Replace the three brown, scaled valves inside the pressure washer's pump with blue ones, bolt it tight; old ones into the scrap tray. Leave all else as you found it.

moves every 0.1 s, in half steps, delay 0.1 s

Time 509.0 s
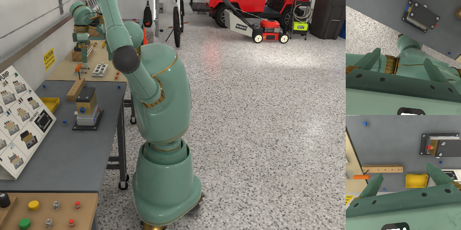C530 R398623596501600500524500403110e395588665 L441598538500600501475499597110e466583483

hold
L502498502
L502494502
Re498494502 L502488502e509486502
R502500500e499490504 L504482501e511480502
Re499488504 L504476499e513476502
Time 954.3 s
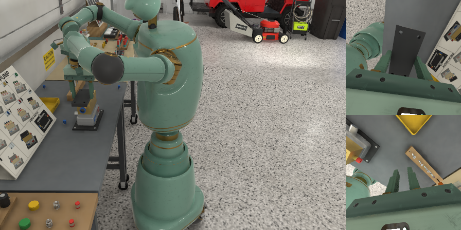C530 R383640597499600499417500556022e403578666 L418634509499600500400499495058e459580449

R519490472500530500500 L515496430
R519490472500532500500 L515496428
R524496467500530500500 L517500428
R527498460500530500500 L517498430
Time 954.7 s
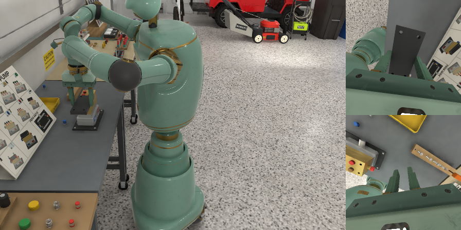C530 R387638590499600499433500574022e401577661 L421634494499600501400499495058e472582442

R532498455500530500500 L520498431
R536498453498528500500 L519498437
R538502452498528500500 L513498453
R537504450500528498500 L506496468
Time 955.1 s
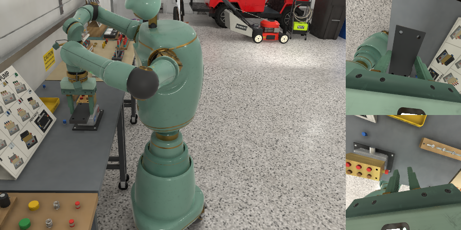C530 R393638580498600499451500587022e398577653 L425634479499600501400499495058e485585438

R537504450500528498500 L503496485
R539504448500528500500
R539504450500528500500
R539502450498528500500
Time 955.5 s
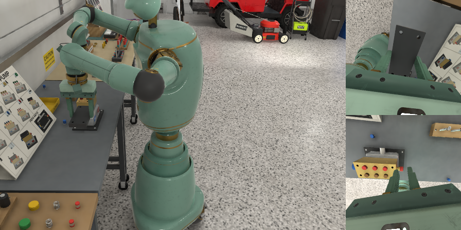C530 R402639569499600500471500596022e395578641 L426634474499600500400499495058e488586437

R535502451498526500500
R532502455500524500500
R524502467500518500500
R517502481498512500500
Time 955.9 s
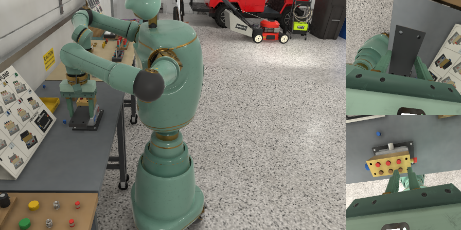C530 R409640558499600500491499600022e394579628 L426634474499600500400499495058e487586437

R509500492
hold
hold
hold
R502504502
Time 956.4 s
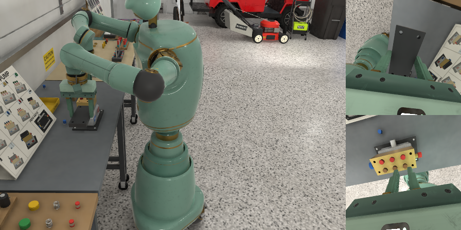C530 R411640555498600500496500600022e394579625 L426634474499600500400499495058e487586437

R503508504
R501510504
R501510504500500498500
R503510504
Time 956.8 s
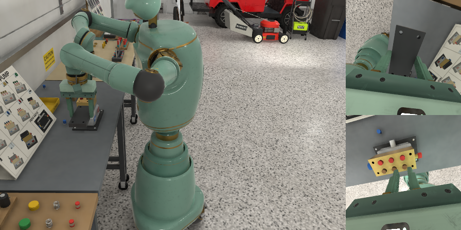C530 R412642556499600500496500600022e394580626 L426634474499600500400499495058e488586437

R503510504
R503510504
R502510502
R500510502
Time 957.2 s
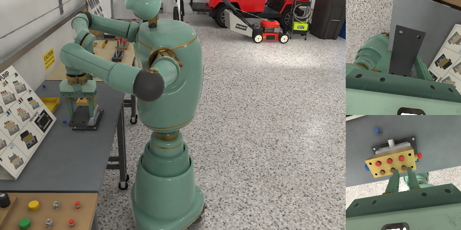C530 R412644556500600500496500600022e393582626 L426634474499600500400499495058e488586437

R500510502
R501508504
R503508504
R502510502
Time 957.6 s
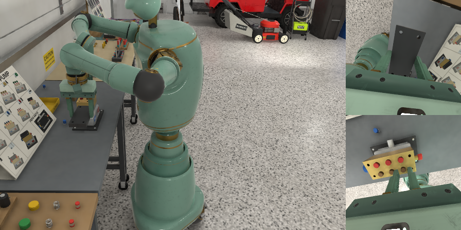C530 R412647557499600500496500600022e393583626 L426634474499600500400499495058e487586437

R502512502
R500512502
R500508502
R500504500
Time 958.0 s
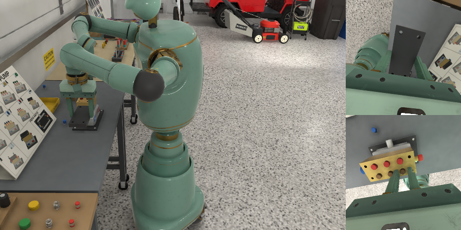C530 R412649557500600500496500600022e392585626 L426634474499600500400499495058e487586437

R500502500
hold
hold
R502500500
R502500500502500500478
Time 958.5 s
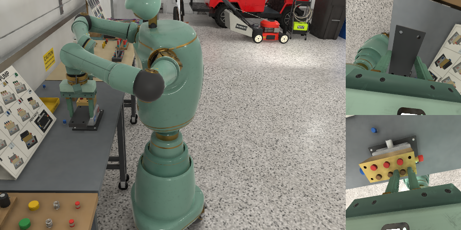C530 R412650557499600500496500600022e392585626 L426634474499600500400499495058e487586437

hold
hold
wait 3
R500498500
R500496500
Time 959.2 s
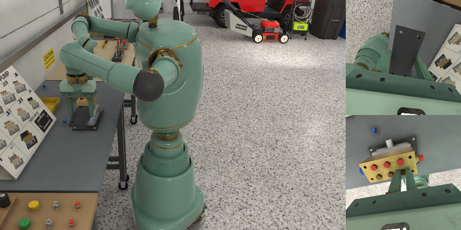C530 R412650557500600500496500600012e392585626 L426634474499600500400499495058e487586437

R500492502
R502492502
R502492502
R502490502
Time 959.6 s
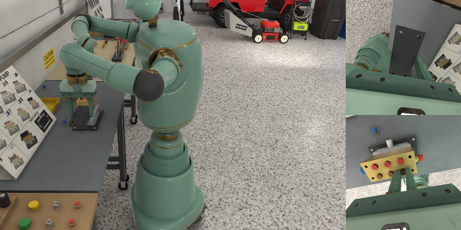C530 R412649557500600500496500600012e392585626 L426634474499600500400499495058e487586437

R502490502
R502490502
R500488500
R500488502
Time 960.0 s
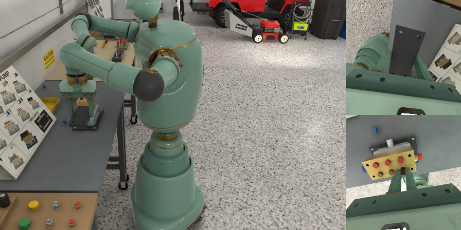C530 R412647557500600500496500600012e393584626 L426634474499600500400499495058e487586437

R502488502
R502488500
R500488500
R500488500
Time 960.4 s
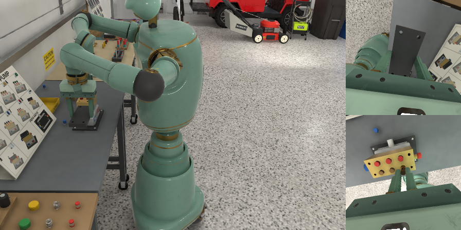C530 R412644557500600500496500600012e393582626 L426634474499600500400499495058e487586437

R500490502
R502494502
hold
hold
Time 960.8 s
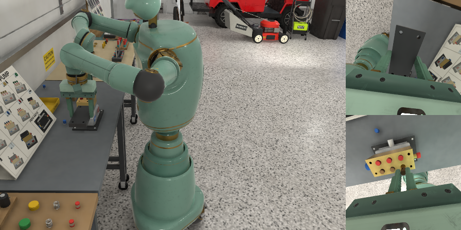C530 R412643557500600500496500600012e393581626 L426634474499600500400499495058e487586437

R491498504
R476498511
R457498520498502500500
R440498528
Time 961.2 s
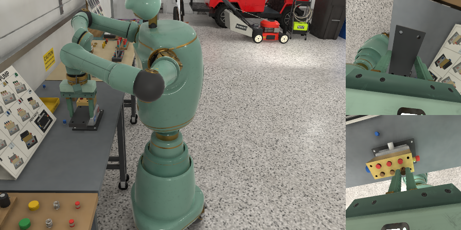C530 R408642558500600500496500600012e393581628 L426634474499600500400499495058e488586437

R433498531
R430498529500500502500
R432504527
R433514525
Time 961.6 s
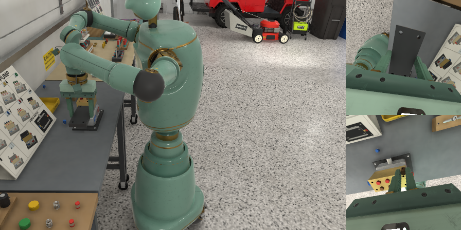C530 R393642564500600500497500600012e393581636 L426634474499600500400499495058e488586437

R436526526
R436532526
R436536526
R438536526
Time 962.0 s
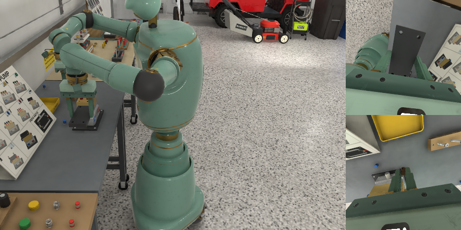C530 R379649570500600500497500600012e393584640 L426634474499600500400499495058e488586437

R438536526
R436534528
R436534528
R438536528
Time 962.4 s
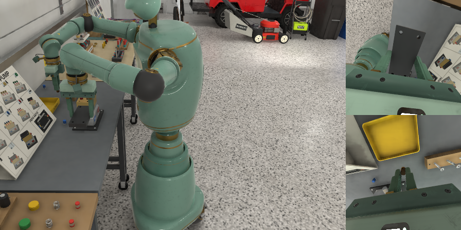C530 R364657576500600500497500600012e393589642 L426634474499600500400499495058e488586437

R444538525
R451544521
R468552514
R485556507
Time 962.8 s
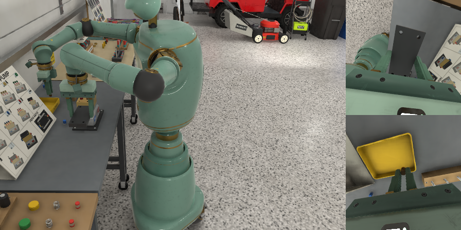C530 R353666581500600500497500600012e392595641 L426634474499600500400499495058e488586437

R496546501
R500528500
R502512500
hold
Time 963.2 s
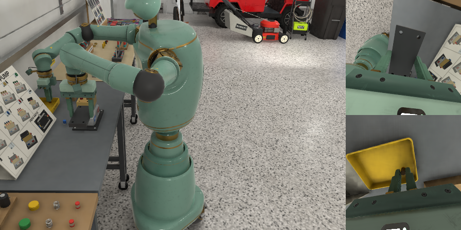C530 R351675582499600500497500600012e391601639 L426634474499600500400499495058e487586437

hold
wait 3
R502496500
hold
hold
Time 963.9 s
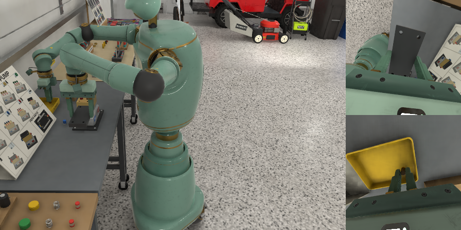C530 R352675582499600500497500600012e391601639 L426634474499600500400499495058e487586437

hold
R500502502
R500504502
R500504502
hold
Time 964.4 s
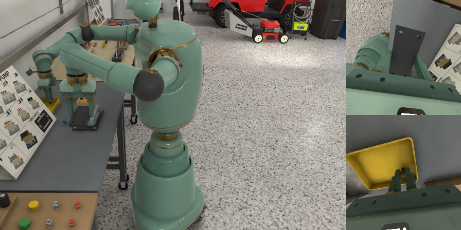C530 R352676582499600500497500600012e391601639 L426634474499600500400499495058e487586437

R502502500
R502504500
hold
R502502502
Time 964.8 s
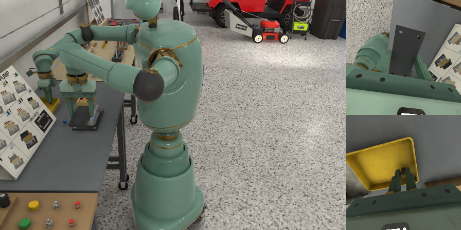C530 R352676582499600500497500600012e391602639 L426634474499600500400499495058e487586437

R502502502
R500502502
hold
R502502500
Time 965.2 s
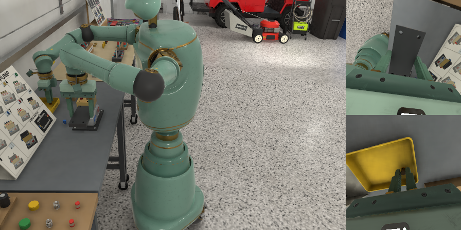C530 R352677582499600500497500600012e391602639 L426634474499600500400499495058e487586437

R502502500
R502502502
R500502502
R500498500
hold
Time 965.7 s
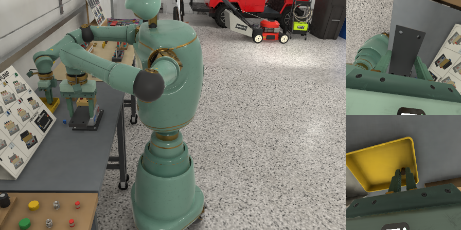C530 R352678582499600500497500600012e391602639 L426634474499600500400499495058e488586437

hold
hold
R502498502
hold
R500500502500500500514
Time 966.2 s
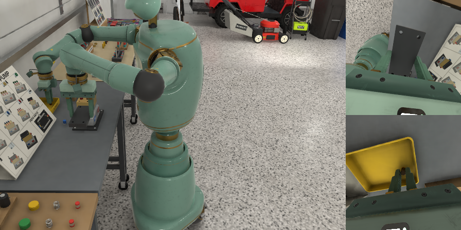C530 R352677582499600500497500600012e391602639 L426634474499600500400499495058e487586437

hold
hold
R502492500
R502480500
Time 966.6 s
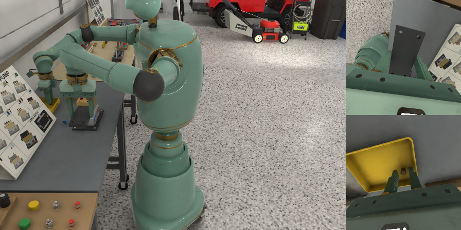C530 R352678582499600500497500600026e391602639 L426634474499600500400499495058e487586437

R498466502
R497454507
R488458523
R480474543
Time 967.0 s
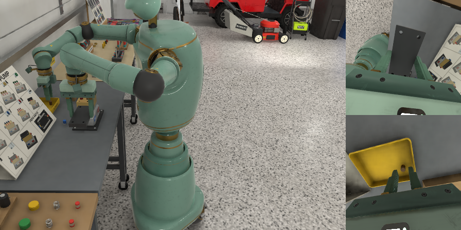C530 R351671582499600500497500600026e392598641 L426634474499600500400499495058e487586437

R472490556
R469496561
R469498563
R469500563
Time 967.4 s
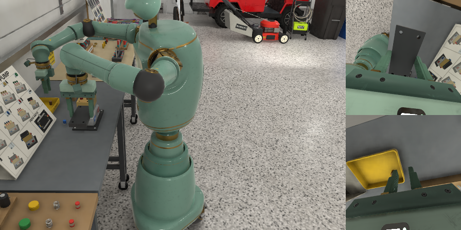C530 R345668593499600500497500600026e393597647 L426634474499600500400499495058e488586437

R467502563
R467500563
R467498563
R467498563
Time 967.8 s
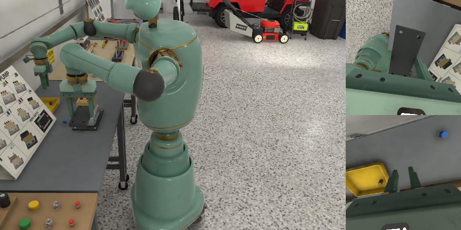C530 R338668607499600500497500600026e394597651 L426634474499600500400499495058e488586437

R467500563
R467500563
R464498566500500502500
R456492571
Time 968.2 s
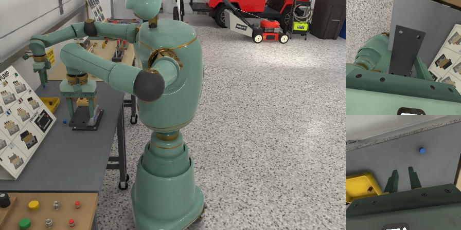C530 R332669620499600500496499600026e394599653 L426634474499600500400499495058e488586437

R457498565
R463506554
R476510537
R490512514
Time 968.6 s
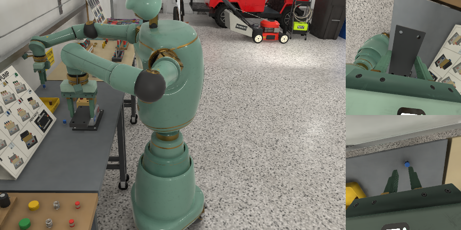C530 R325672632495600504492495600026e394602653 L426634474499600500400499495058e488586437

R504512497
R502498502502500498500
hold
hold
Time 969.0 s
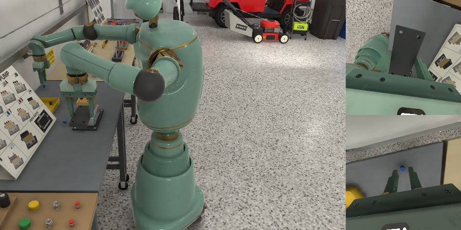C530 R324673634495600502495498600026e394603652 L426634474499600500400499495058e487586437

hold
hold
R506496497499496496500
R510496498499492496500
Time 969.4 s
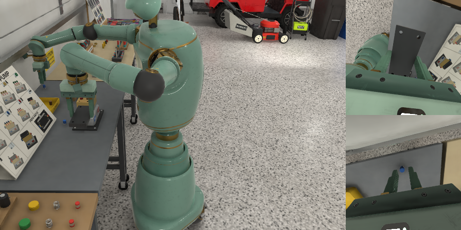C530 R323673634495600502496498600026e394603652 L426634474499600500400499495058e487586437

R518498499501486496500
R524500499502480498500
R522500500500474498500
R514500499498470498500
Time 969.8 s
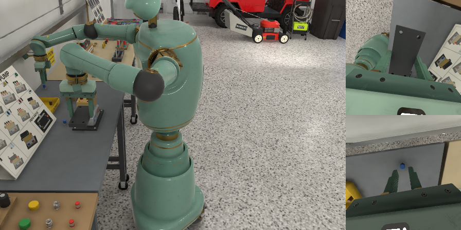C530 R326673634496600502485497599026e395601656 L426634474499600500400499495058e488586437

R508500500500468498500
R504498499500468498500
R500498498500468498500
R500498498500466500500
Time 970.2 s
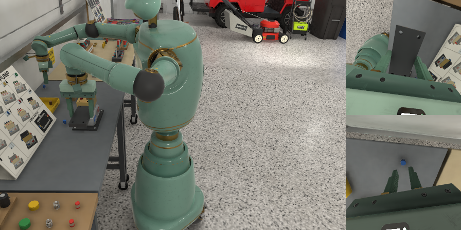C530 R328673634497600501462498593026e396601658 L426634474499600500400499495058e487586437

R500500500500466500500
R500500500500466498500
R502500498500466498500
R502500498500468500500
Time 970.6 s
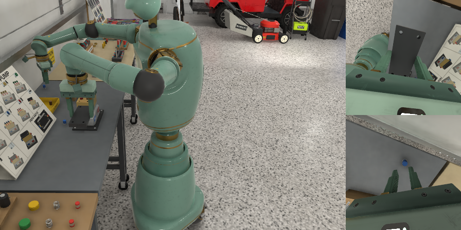C530 R328673634498600500439499580026e395601657 L426634474499600500400499495058e487586437

R500498500500468500500
R500498502500466498500
R498498500500466498500
R498500498500468498500
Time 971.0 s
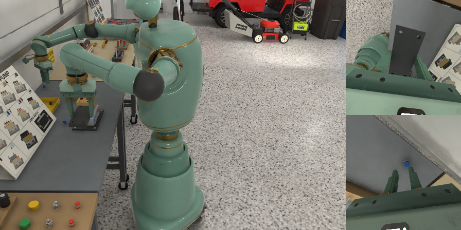C530 R328673633499600499421499561026e395601656 L426634474499600500400499495058e487586437

R496500499500468500500
R494500501498466500500
R494498501500466498500
R494498501500468498500
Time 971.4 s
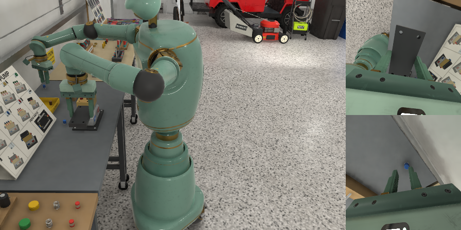C530 R327673633500600499408500539026e394602654 L426634474499600500400499495058e487586437

R494498499500468500500
R494500499500466500500
R494500501500468498500
R494500499500470498500
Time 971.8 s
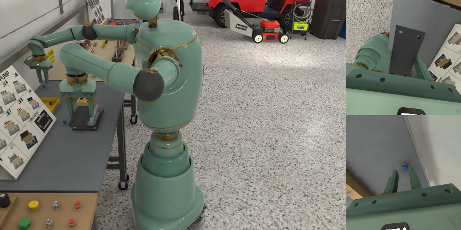C530 R325673633501600499401501515026e393603650 L426634474499600500400499495058e487586437

R496498499500478500500
R498498500500486500500
hold
hold
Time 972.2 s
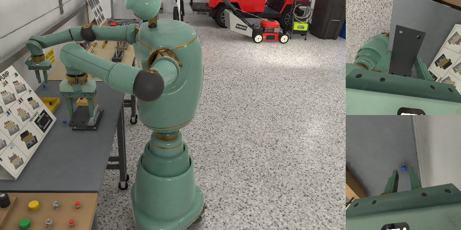C530 R324673633502600499400502497026e393604647 L426634474499600500400499495058e487586437

hold
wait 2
R500498502
hold
hold
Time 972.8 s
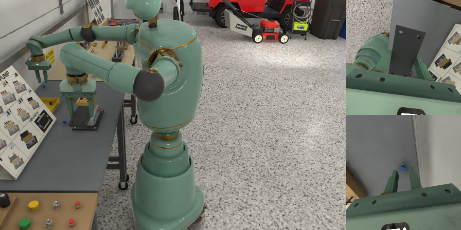C530 R324673633502600499400502497026e393604647 L426634474499600500400499495058e487586437

R502500502500498500503
R502504502500498502500
R502508502500500502495
R502510500500500502500
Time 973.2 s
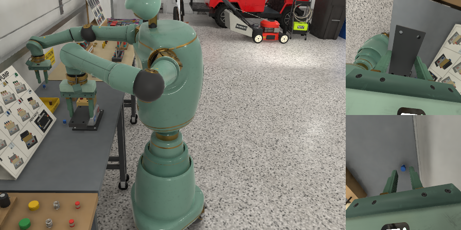C530 R324674633502600499400502496029e393604647 L426634474499600500400499495058e487586437

R502510500501500504500
R502510500
R502510500
R500510502
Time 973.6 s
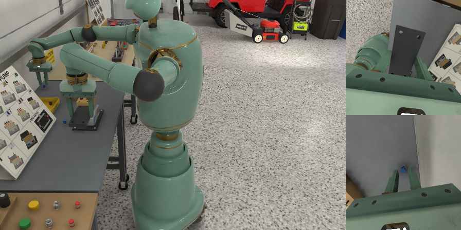C530 R324676633500600500400500496024e393604649 L426634474499600500400499495058e487586437

R500508502
R500504502
hold
R500500500
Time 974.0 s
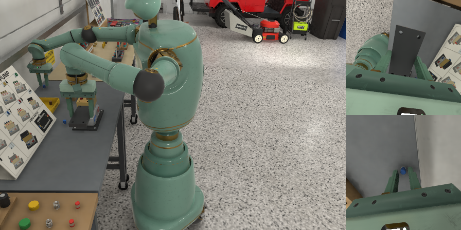C530 R324678634500600499400500496024e393606648 L426634474499600500400499495058e487586437

hold
hold
R502498500
R502498498500500500483
hold
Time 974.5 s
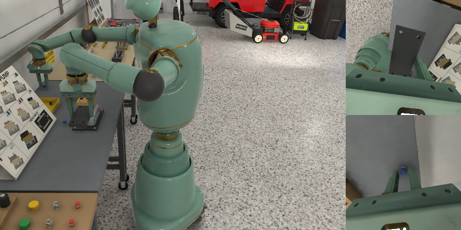C530 R324678633500600499400500496024e393606648 L426634474499600500400499495058e487586437

hold
hold
hold
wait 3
R502488502
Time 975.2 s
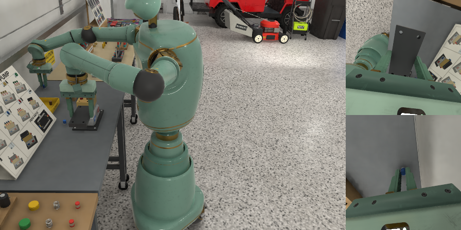C530 R324678633500600499400500496013e393606648 L426634474499600500400499495058e487586437

R502474502
R504456499
R509442494500502500500
R525436483500506500500
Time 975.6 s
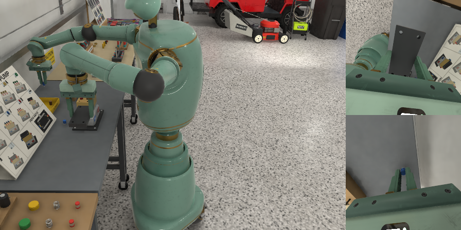C530 R324673633500600499400500496013e393602650 L426634474499600500400499495058e487586437

R540440472500510500500
R549446466498512498500
R552450464498514498500
R553452466500514498500
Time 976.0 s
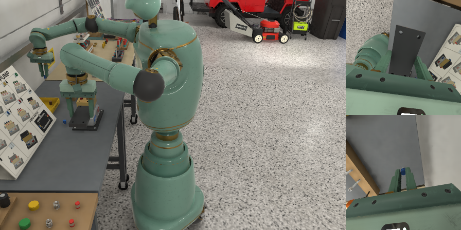C530 R332660628499600499400499503013e396593659 L426634474499600500400499495058e487586437

R551454466500514498500
R550464464500520498500
R552474462500528498500
R549482458500532498500
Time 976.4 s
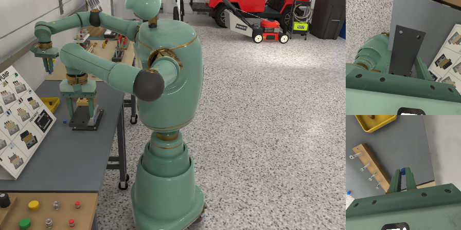C530 R342651620499600499401499515013e400586664 L426634474499600500400499495058e487586437

R547484457500532498500
R547486457500534500500
R547486459500534500500
R549486458498534498500
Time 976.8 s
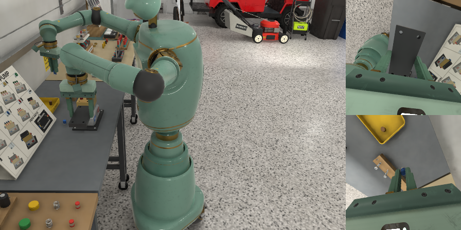C530 R353647610499600500408499539013e401584665 L426634474499600500400499495058e487586437

R549486456498534498500
R551486456500534500500
R551486458500534500500
R549486458500534498500
